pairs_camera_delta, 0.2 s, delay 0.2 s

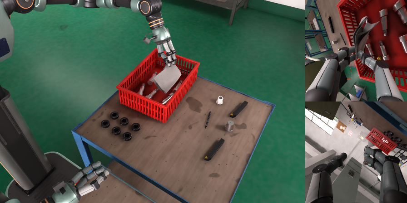R -152 206 744, 74 -49 46, -53 1 85, 45, tips 0 -31 146, 12 30 147, -12 31 147. L 71 -166 1048, 34 90 27, -49 -8 87, 1, tips 0 11 147, 12 -8 148, -12 -6 148. Camera 1788, 0 -69 -72

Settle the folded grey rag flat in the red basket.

R: position x=+0 y=+0 z=+0 grip=+1 thumb thumb_x=+0 thumb_y=+0 thumb_z=+0 index index_x=+0 index_y=+1 index_z=+0 middle middle_x=+0 middle_y=+0 middle_z=+0 | L: position x=+0 y=+0 z=+0 grip=-1 thumb thumb_x=+0 thumb_y=-17 thumb_z=-8 index index_x=+0 index_y=+14 index_z=-6 middle middle_x=+0 middle_y=+15 middle_z=-7
